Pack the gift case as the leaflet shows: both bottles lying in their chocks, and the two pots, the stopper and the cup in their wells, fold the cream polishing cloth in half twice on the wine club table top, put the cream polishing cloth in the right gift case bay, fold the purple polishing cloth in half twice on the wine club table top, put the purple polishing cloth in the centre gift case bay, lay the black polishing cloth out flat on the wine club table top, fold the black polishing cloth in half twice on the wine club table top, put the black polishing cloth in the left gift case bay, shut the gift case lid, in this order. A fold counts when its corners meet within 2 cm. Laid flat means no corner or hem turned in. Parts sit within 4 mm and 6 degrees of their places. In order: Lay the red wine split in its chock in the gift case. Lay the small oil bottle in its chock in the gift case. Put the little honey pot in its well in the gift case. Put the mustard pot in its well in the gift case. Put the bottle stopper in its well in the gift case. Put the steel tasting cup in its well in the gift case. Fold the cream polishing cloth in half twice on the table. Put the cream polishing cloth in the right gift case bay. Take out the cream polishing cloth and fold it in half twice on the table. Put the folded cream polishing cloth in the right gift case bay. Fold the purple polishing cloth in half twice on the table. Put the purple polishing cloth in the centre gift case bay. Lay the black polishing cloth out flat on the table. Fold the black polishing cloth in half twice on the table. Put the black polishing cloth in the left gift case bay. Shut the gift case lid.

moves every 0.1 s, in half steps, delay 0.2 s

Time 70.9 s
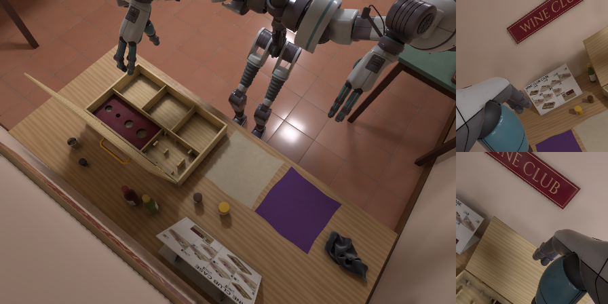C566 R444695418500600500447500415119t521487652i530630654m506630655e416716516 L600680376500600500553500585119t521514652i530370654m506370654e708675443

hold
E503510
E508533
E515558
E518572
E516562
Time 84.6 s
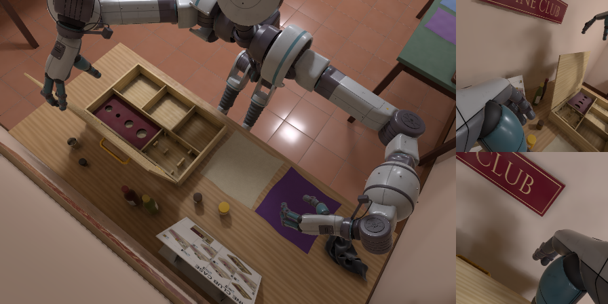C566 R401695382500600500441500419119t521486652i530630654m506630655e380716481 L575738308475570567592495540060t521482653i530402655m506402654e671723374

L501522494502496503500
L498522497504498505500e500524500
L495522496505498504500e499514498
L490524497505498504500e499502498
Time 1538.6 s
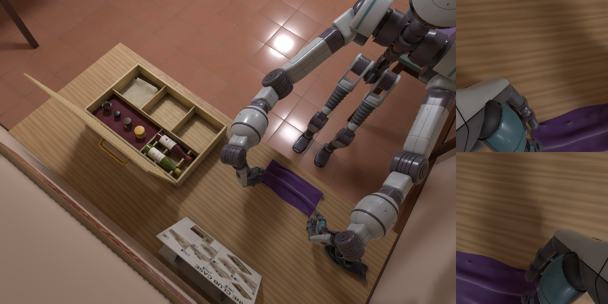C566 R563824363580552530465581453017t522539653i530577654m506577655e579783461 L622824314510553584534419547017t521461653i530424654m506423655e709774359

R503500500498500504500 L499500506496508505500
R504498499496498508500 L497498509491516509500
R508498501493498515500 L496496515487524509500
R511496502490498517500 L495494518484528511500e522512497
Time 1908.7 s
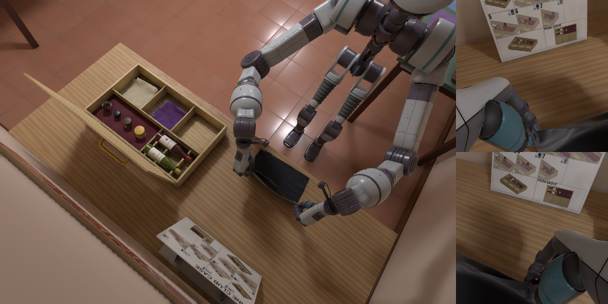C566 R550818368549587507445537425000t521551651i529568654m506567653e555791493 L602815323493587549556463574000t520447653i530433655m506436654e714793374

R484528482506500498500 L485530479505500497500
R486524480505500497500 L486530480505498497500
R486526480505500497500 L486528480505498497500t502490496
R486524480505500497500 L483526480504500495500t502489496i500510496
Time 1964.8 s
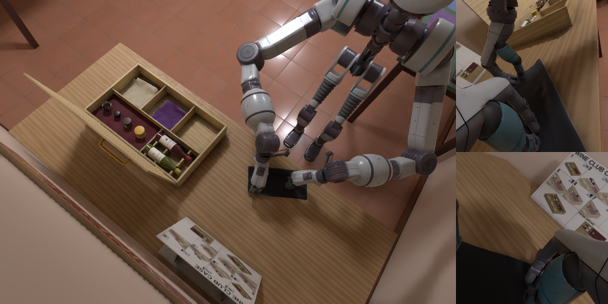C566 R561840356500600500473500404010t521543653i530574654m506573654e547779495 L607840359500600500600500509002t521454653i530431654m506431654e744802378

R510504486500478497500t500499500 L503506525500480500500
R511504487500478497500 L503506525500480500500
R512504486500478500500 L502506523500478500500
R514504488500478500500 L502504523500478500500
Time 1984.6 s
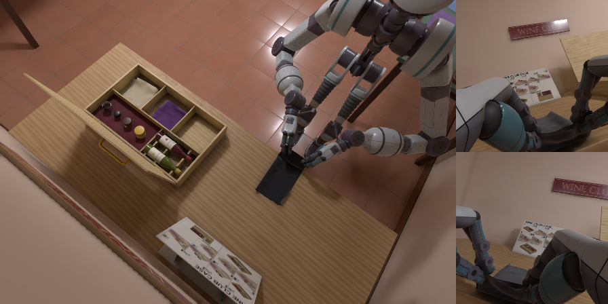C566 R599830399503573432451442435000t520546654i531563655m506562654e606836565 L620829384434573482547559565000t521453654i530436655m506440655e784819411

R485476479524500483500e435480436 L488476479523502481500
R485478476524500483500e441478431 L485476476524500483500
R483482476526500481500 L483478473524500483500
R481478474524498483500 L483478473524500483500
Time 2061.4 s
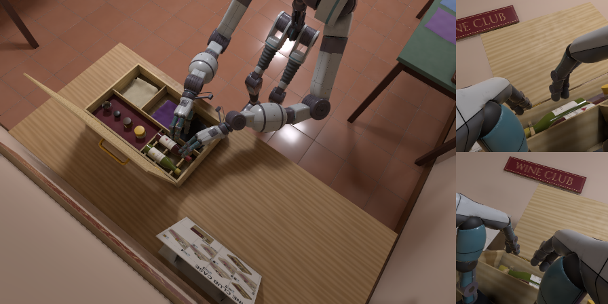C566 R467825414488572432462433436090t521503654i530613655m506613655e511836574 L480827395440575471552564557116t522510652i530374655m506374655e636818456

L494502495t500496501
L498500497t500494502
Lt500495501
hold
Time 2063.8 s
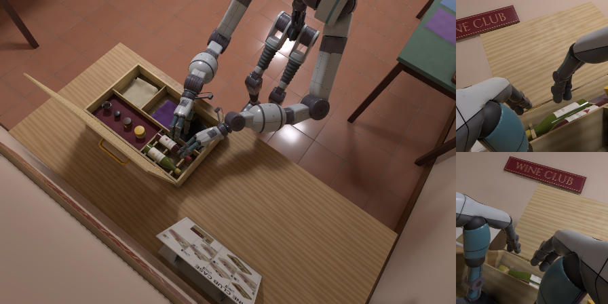C566 R467825414488572432462433436090t521503654i530613655m506613655e511836574 L479826393440574471552564557116t521510653i530374655m506374655e635817456

R499486498 L501490502
R500486500 L503488500
R499484498 L503486500t500498500m500501500
R500486500503500498500 L506486501502500499500t500499500m500499500
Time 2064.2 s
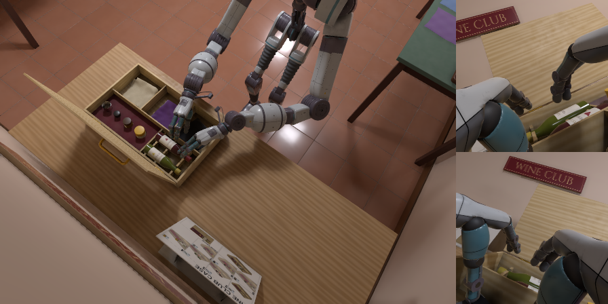C566 R467823414488572432462434436090t521503654i530613655m506613655e511836573 L479824393440574471552564557116t521510653i530374655m506374655e635817455

R500484500507500495500i500499500m500498500 L508486501505500497500t500493502i499503501m500502500
R500482500510500493500i500500499m500500499 L510480500508500494500t500499501i500499500m500501500
R502480499511500492500t501507500i500495500m500497500 L512478499510500493500t500497500i500502500m500504500
R503480500513500491500t501500500i500499500m500499500 L513476498511500492500i500505500m500504500
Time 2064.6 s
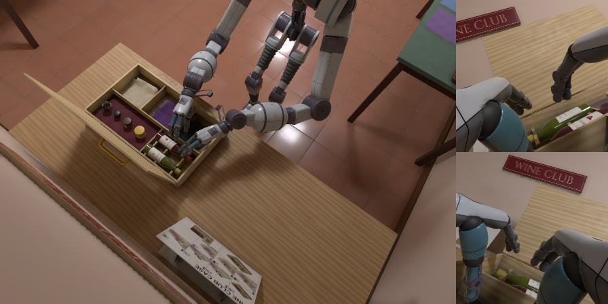C566 R467820414489574434461436434090t521503654i530613655m506613655e509835572 L480821394441575472552563558114t522508653i530374655m506374655e636815453

R501480502513500491500t500502500i500496501m500495501 L516480501511500492500t500497499i500508499m500504500
R501480502513502491500t500503500i500496500m500495500 L516476501511498492500t500497499m500504499
R501484502513502491500t500503500i500495500m500495500 L515478504511498492500t500496500m500504500
R503482500513500491500t500503500i500496500m500496500 L516478501511500492500t500495500m500505500e509468471
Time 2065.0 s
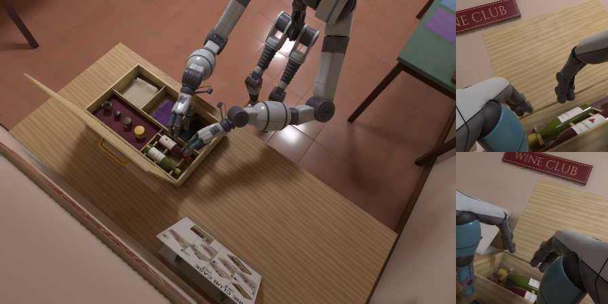C566 R467816414494580440457444430085t522505654i530610655m506611654e506832568 L483817394445580477555556562104t522504653i530383657m506379655e638810448

R503482500512500489500t500503500i500496500m500496500 L517480500513500491500t500494500i500503500m500505500
R504484499512502489500i500496500m500496500 L520482498513498491500i500506500m500505500
R506486498515502490500t500503500i500495500m500496500 L522484499513498491500t500495500m500506500
R509486499515502490500t500503500m500497500 L526486499515498490500t500495500i500505500m500505500
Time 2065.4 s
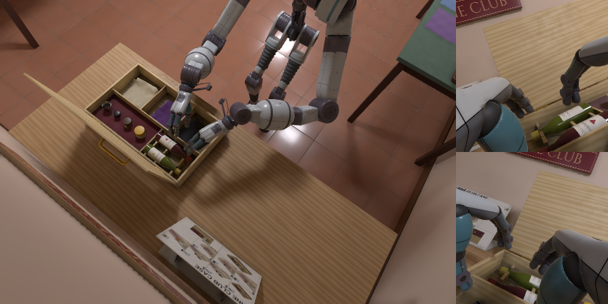C566 R468813415499585447453453425076t522509654i530605655m506605655e503830564 L487813394450585483557547567094t522499653i530385654m506384654e640805443

R510488497514502488500t500503500i500496500m500496500 L528486498515498490500t500495500i500506500m500506500
R513492498514504488500t500504500 L529490496515498490500t500495500m500505500
R512490496515504490500t500504500i500496500m500496500 L529492496515498490500t500494500i500505500m500506500
R512488496515504490500t500504500e486480473 L529490496516496491500i500505500m500505500
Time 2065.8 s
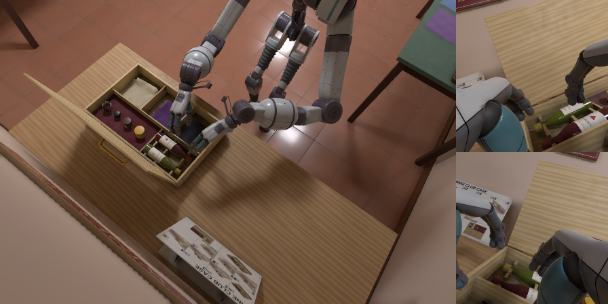C566 R470810415506589456448465422067t522512654i530600655m506600655e502827558 L492810395456589491559537572081t522493653i530392654m506391654e642800439

R510490497515502490500t500504500i500496500m500496500e475474478 L529490496516496491500t500495500i500507500m500506500
R510490497514502488500t500504500i500496500m500496500e469472480 L529492496515496490500t500493500i500509500m500508500
R510490497514502488500t500504500i500497500e473474480 L529490496515498490500t500490500i500505500m500505500
R509492499510502490500t500504500e483480483 L522494497511498492500t500496500i500505500m500505500
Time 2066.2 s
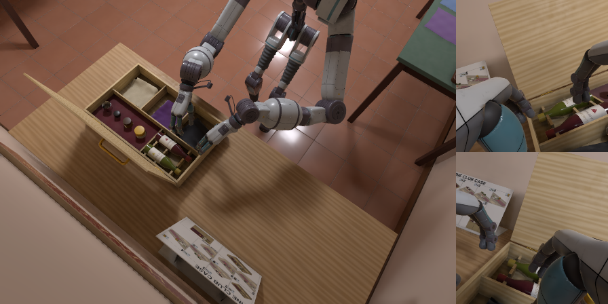C566 R473809415512593464444476421059t522517654i530596655m506596655e500823552 L499809394461592500559525577069t522487653i530399654m506397654e645797437

R509494499507502495500t500505499i500496499m500498499 L515494497508498494500t500497500m500504500
R504498499503502498500t500511498i500493499m500496499 Lt500499500m500501500
Rt499500500i500501500m499500500 Lt500488499i500508499m500504499
Rt500498501m500502501 Lt499500500i500501500m500501500
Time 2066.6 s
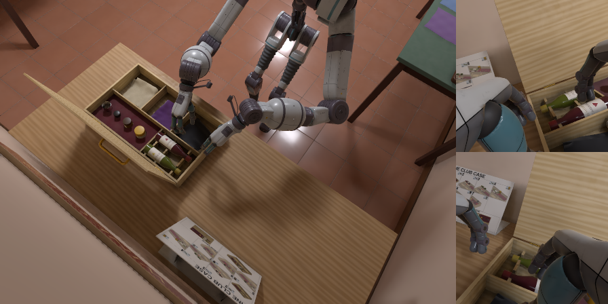C566 R475807415517594471441486420051t522522653i530592655m506593654e496819549 L503807394467594507559515580055t522480653i530406655m506404654e646794435

Rt500496501 Lt500499500i500501500
Rm500501500 L500500500t500504501i500496501
Lt500501500
R504504499t500501500i500498500m500498500
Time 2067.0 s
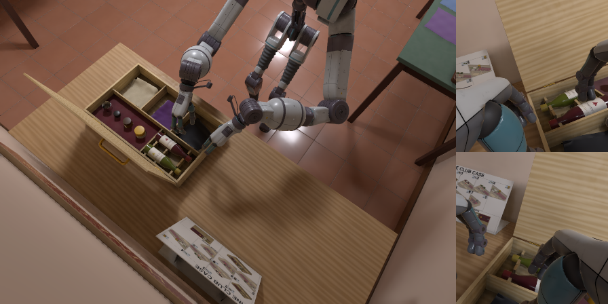C566 R475807415517594471441487421050t521523653i530593654m506593655e496819549 L504807394467594507559514580048t521476653i530409654m506406654e646793435

R510512497500498503500
R518522495496496505500t500504500i500497500m500497500
R523528494495496506500m500499500
R527532493493498507500t501513498i500493499m500496499
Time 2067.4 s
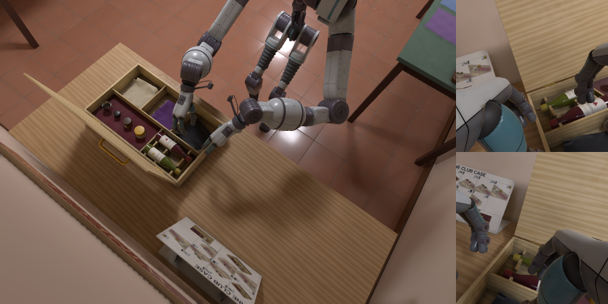C566 R477809414517594471442486420048t522524653i530591654m506592655e497819549 L504807394467594507559514580050t521477653i530407655m506406654e646793435

R529532492493498507500t500502500i500498500m500497500
R531534492495496506500t500503500i500496500m500495500
R530532494495496506500t499501501i500497501m500496501
R525536494493496507500m500495500
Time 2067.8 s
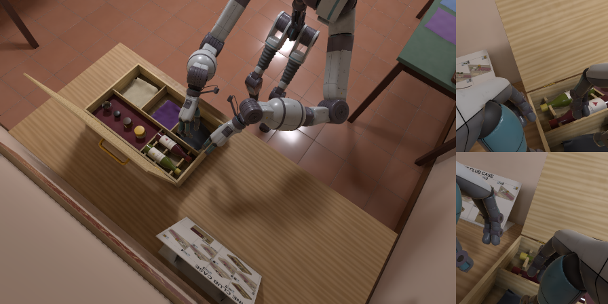C566 R482815412513594467444479420036t522532653i530587654m506588654e501824552 L504807394467594507559514580050t521477653i530407655m506406654e646793435

R521538495494496509500t500504500i500495500m500495500e505514524
R518540497496498508500t500505500i500494500m500494500e496510525
R515542497495498506500t500507498i500495498m500498499e502510523
R517542496493498505500t501516496i500490497m500495498e513514522
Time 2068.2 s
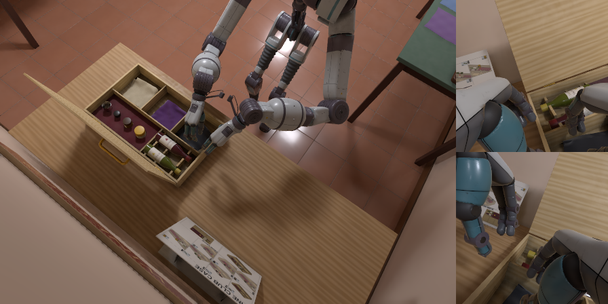C566 R487822411508593464448473419028t522534653i530582655m506582655e504827556 L504807394467594507559514580050t521477653i530407655m506406654e646793435

R517542496495498506500t500501500i500498500m500497500
R512538496495498506500t500499502m500497501
R505526497496498505500t499495502i500504502m500501501
R502516499t501510498i500494499m500497499
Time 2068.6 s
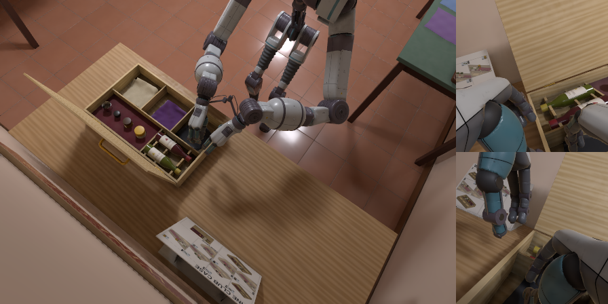C566 R490831410505592461450468419013t522543652i529575653m506577654e505829560 L504807394467594507559514580050t521477653i530407655m506406654e646793435

Rt500502500i500499500m500499500
Rt500498500
hold
hold
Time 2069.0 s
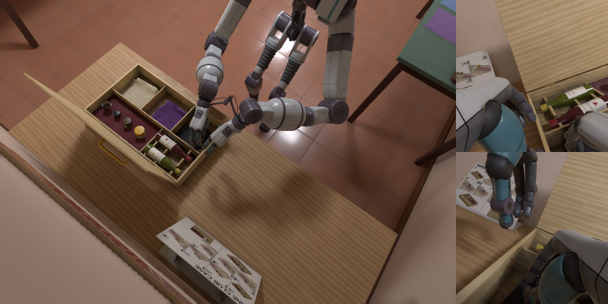C566 R490834410503592460451467419010t522545652i529574654m506576654e507831562 L504807394467594507559514580050t521477653i530407655m506406654e646793435

R500502500
R500508500
R500512500
R500512500
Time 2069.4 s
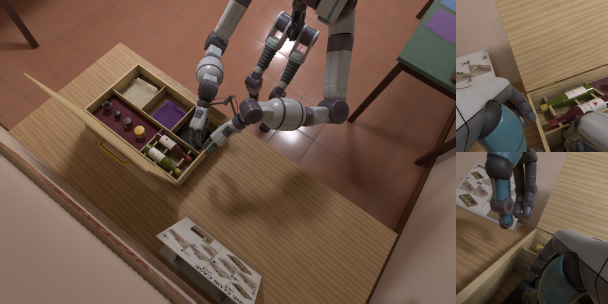C566 R490834410503591460451466419016t521540653i530576654m506576655e507831562 L504807394467594507559514580050t521477653i530407655m506406654e646793435

R500510500
R500508500
hold
hold
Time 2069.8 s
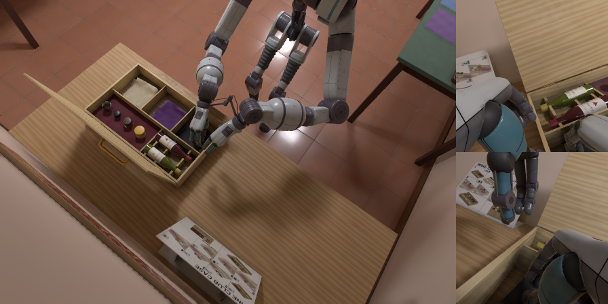C566 R490836410504591460451466419016t522540653i530576654m506576655e507831562 L504807394467594507559514580050t521477653i530407655m506406654e646793435

Rt499499501
Rt499498501
R499504498
Rt499497501
hold
Rt499497501
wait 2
R500506500t499497501
R503504500t499496501
R504504502
R505506504
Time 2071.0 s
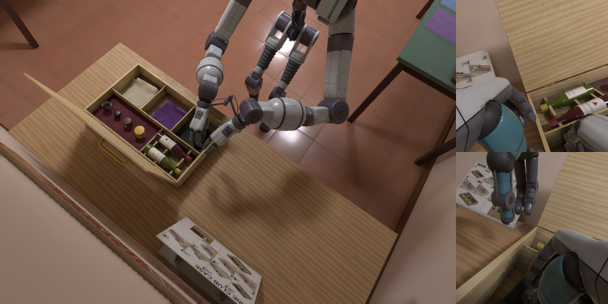C566 R490836410504591460451467419015t522541653i530576654m506576655e507831562 L504807394467594507559514580050t521477653i530407655m506406654e646793435

R505504507
R506504508t499495501
R507504507
R506506505t499495500
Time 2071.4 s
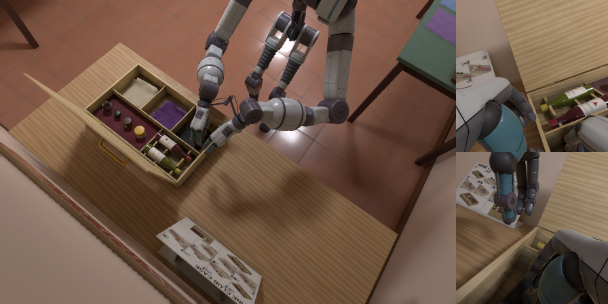C566 R491836411504591460451466419015t521541653i530576654m506576655e508832563 L504807394467594507559514580050t521477653i530407655m506406654e646793435

R506506505500500500500
R505506507
R505506507t500495501
R505504507
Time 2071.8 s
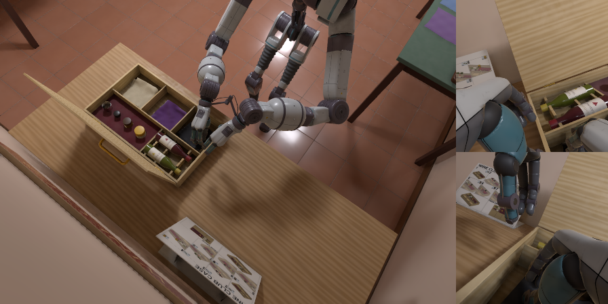C566 R492836412504591459451466420016t521540653i530576654m506576655e508832564 L504807394467594507559514580050t521477653i530407655m506406654e646793435

hold
R501506502
hold
hold
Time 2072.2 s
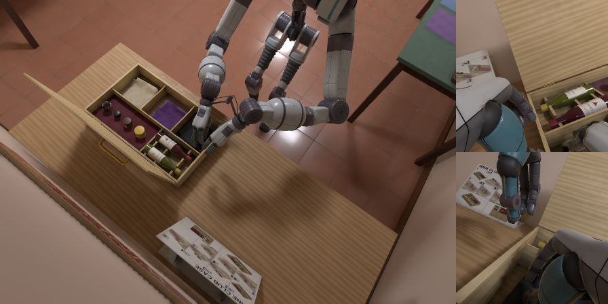C566 R493836413504591459451466420016t521540653i530576654m506576655e509833565 L504807394467594507559514580050t521477653i530407655m506406654e646793435

R500502500
hold
R500500500t500495502
R500500500
R500500500
hold
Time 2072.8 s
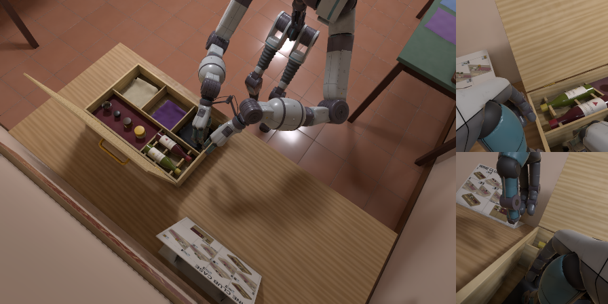C566 R493835413504591460451466420017t521539653i530576654m506576655e509833565 L504807394467594507559514580050t521477653i530407655m506406654e646793435

Rt500498500
hold
R500500500t500499500
R500492500t500499500
R498480501i500501500m500501500
R496466501t500500499
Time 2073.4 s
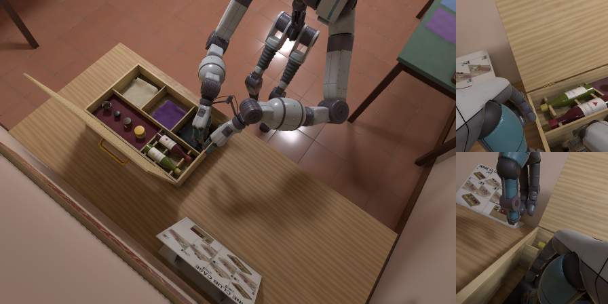C566 R493835413504591460451466420018t521538654i530576654m506576655e509833565 L504807394467594507559514580050t521477653i530407655m506406654e646793435

R488460501t500501499i500502500
R484460502502502496500t500500499i500502500m500502500
R481462504504502495500
R479460505505502494500t500497500i500503500m500504500
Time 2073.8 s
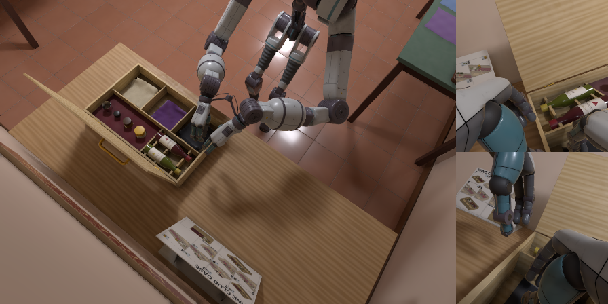C566 R492828413503591460451466420019t521538653i530577654m506577655e507831563 L504807394467594507559514580050t521477653i530407655m506406654e646793435

R479460505505502494500t500498500i500502500m500502500
R480460502505502494500t500496500i500504500m500504500
R478460503504502495500t500498500i500502500m500502500
R475464506504502495500t500496500i500504500m500504500
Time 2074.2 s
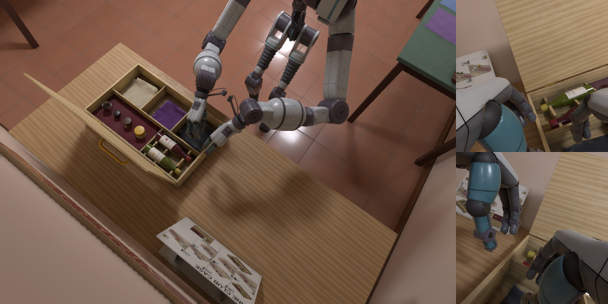C566 R488820414507592462448471419025t521535653i530580654m506581655e503828560 L504807394467594507559514580050t521477653i530407655m506406654e646793435

R473468510504504495500t500498500i500502500m500501500
R469472512505504497500t500496500i500504500m500503500
R466474511503504498500t500499500i500501500
R466472511503504498500t500496500i500503500m500504500
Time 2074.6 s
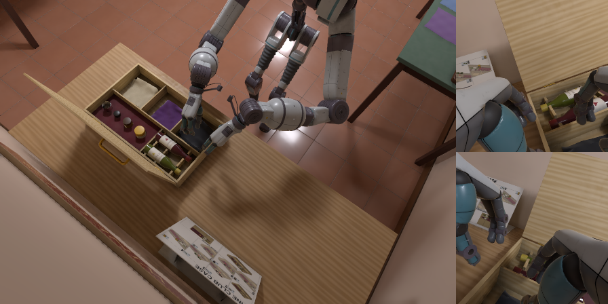C566 R483813416510593465445475420031t521532653i530584654m506584655e499825557 L504807394467594507559514580050t521477653i530407655m506406654e646793435

R468474513503504498500t500498500i500501500m500502500
R474480511503504498500t500497500i500503500m500502500
R481486508m500501500
R491492504503502500500
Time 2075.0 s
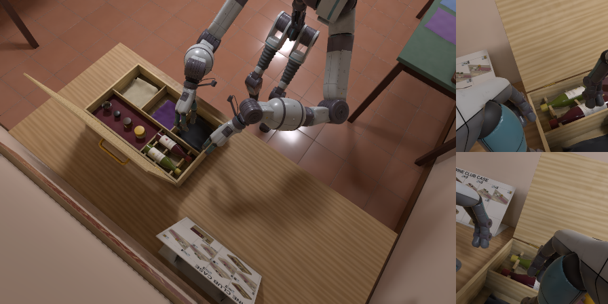C566 R476808418510594466443478421037t521529653i530586654m506587655e496822556 L504807394467594507559514580050t521477653i530407655m506406654e646793435

hold
hold
hold
hold
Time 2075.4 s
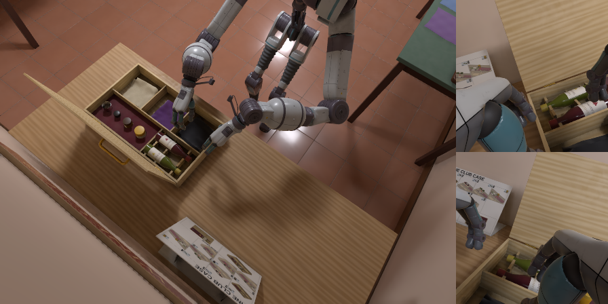C566 R474806419510594468442479421040t521528653i530588654m506588655e494821555 L504807394467594507559514580050t521477653i530407655m506406654e646793435

R504504495497498502500t501498500i500502500m500502500
R508508487492498506500
R512512479489498508500t501495500i500505500m500505500
R513512474487498509500t500498500i500501500m500502500e511510509
R514514471485496510500t500496500i500504500m500504500e513512508
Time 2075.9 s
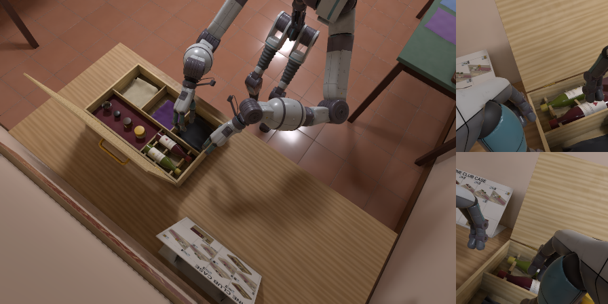C566 R475807417508593465443475422043t521526653i530590654m506590655e495822556 L504807394467594507559514580050t521477653i530407655m506406654e646793435

R514516471485496510500t500498500i500501500m500501500e516514508
R516518474485496510500t500495500i500504500m500505500
R515514472484498512500t500499500i500501500m500501500
R514516475484498512500t500496500i500504500m500504500
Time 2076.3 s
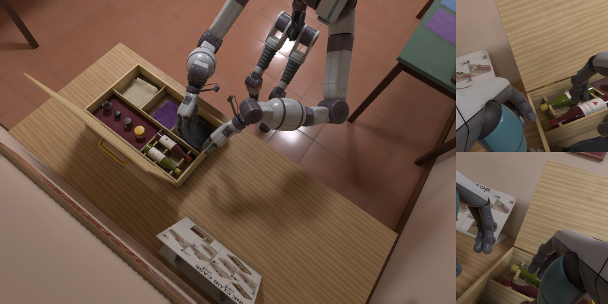C566 R478810411502590456448464423050t521523653i530593654m506593655e498824557 L504807394467594507559514580050t521477653i530407655m506406654e646793435

R515520477484498512500t500499500i500501500m500501500
R517520478484498512500t500495500i500505500m500504500
R517520478484498512500t500499500i500501500m500501500
R517520478484498512500t500496500i500504500m500504500e514512512
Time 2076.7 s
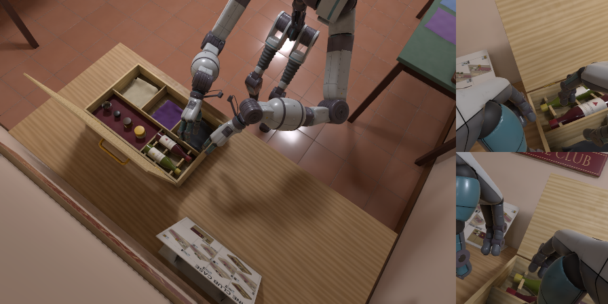C566 R480813406496584446452451427056t521520653i530596654m506597655e502827559 L504807394467594507559514580050t521477653i530407655m506406654e646793435

R517522478484498512500t500499500i500501500m500501500e500504514
R514524478485498510500t500496500i500504500m500504499e505506511
R513526481487498506500t500499500i500501500m500501500e518510505
R510530486t500496500i500504500m500504500e508506504
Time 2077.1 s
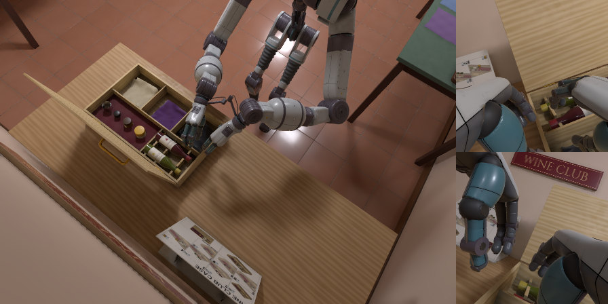C566 R484817401490577438458440432063t521517653i530600654m506600655e505830561 L504807394467594507559514580050t521477653i530407655m506406654e646793435

R505532489497500502500t500493500i500506500m500506500e492498506
R500526493t500490500i500509500m500509500e490496503
R499518496t500488500i500511500m500511500
R500508497t500488500i500511500m500511500
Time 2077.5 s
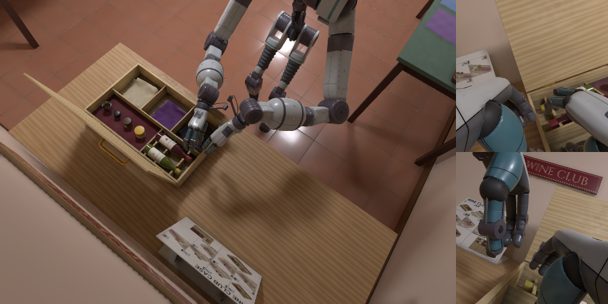C566 R485823398488574434460436435073t521511653i530605655m505605654e506830561 L504807394467594507559514580050t521477653i530407655m506406654e646793435

Rt500488500i500511500m500511500
Rt500489500i500511500m500511500
Rt501492500m500509500
Ri500504500
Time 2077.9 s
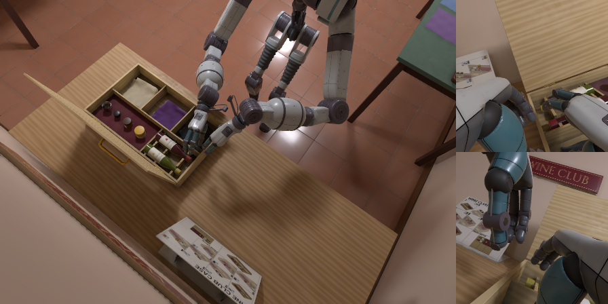C566 R485824397488574434460436435102t521497653i530619655m505619655e506830561 L504807394467594507559514580050t521477653i530407655m506406654e646793435

hold
hold
R498504501
R497506500
R496508501
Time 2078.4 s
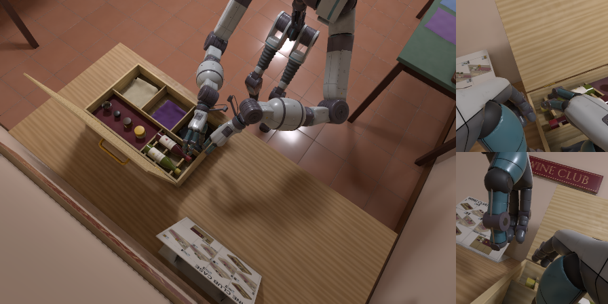C566 R485824397488574434460436435115t522490653i530625655m505626655e506830561 L504807394467594507559514580050t521477653i530407655m506406654e646793435

R497506500
R497506500
R496502498
hold
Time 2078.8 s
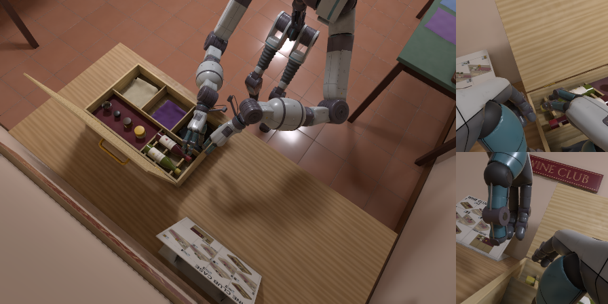C566 R484826397488574434460436435115t522490653i530625655m505626655e506830562 L504807394467594507559514580050t521477653i530407655m506406654e646793435

R497498495
R497500495
R495500493
R497502495
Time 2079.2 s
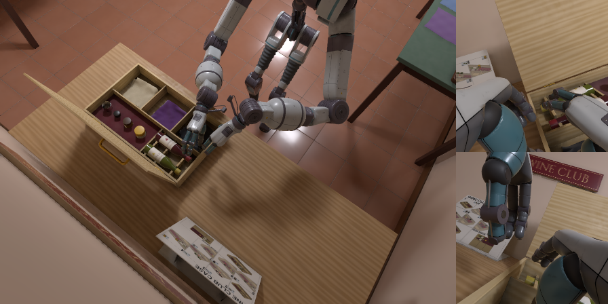C566 R484826396488574434460436435115t522490653i530625655m505626655e506830561 L504807394467594507559514580050t521477653i530407655m506406654e646793435

hold
R499500498
hold
hold
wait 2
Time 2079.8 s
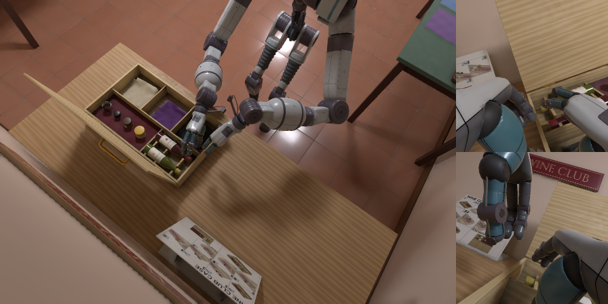C566 R483826395488574434460436435115t522490653i530625655m505626655e506830560 L504807394467594507559514580050t521477653i530407655m506406654e646793435

hold
R502502499
hold
R502502499
R500500497
R499500496
R497500495t499500500
R497502495
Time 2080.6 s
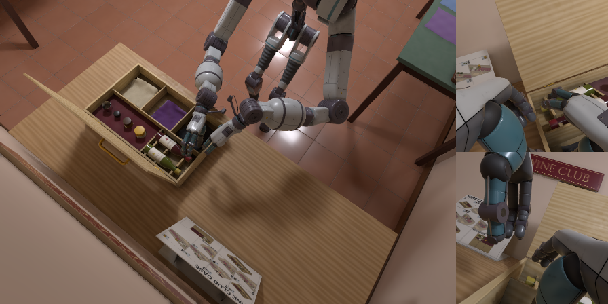C566 R483826395488574434460436435115t522490653i530625655m505626655e506830560 L504807394467594507559514580050t521477653i530407655m506406654e646793435

hold
R498500497
hold
hold
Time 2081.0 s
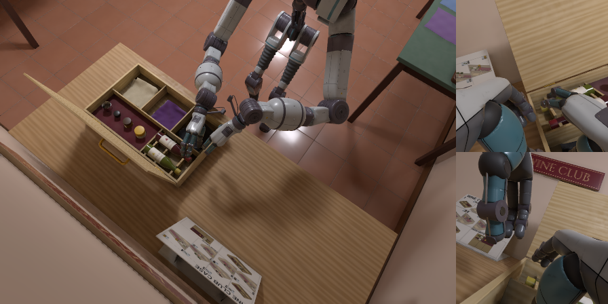C566 R483826394488574434460436435115t521490653i530625655m505626655e506829559 L504807394467594507559514580050t521477653i530407655m506406654e646793435

hold
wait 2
R499498498
R499496496
R499494491
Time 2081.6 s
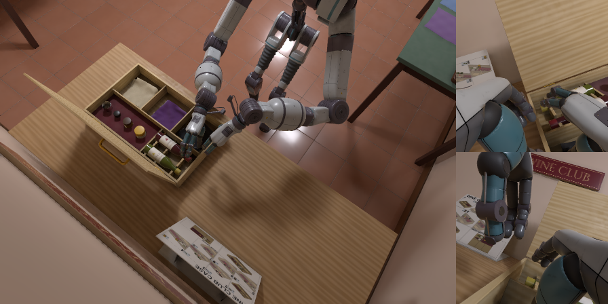C566 R482826394488574434460436435115t521490653i530625655m505626655e506829559 L504807394467594507559514580050t521477653i530407655m506406654e646793435

R499494488
R498496487
R497500485
R497502485
